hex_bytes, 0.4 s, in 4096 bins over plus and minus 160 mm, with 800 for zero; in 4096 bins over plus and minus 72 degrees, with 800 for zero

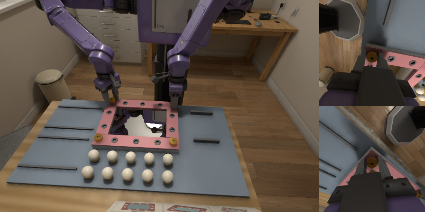R -201 514 564, 0 100 0, 66 0 75, 36. L 76 514 553, 0 100 0, -2 0 -100, 36. Base. Camera 1398, 2 70 72, 100 -3 0

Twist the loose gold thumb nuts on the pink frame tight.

8008008008008008009D98008008008008008009EE800800800
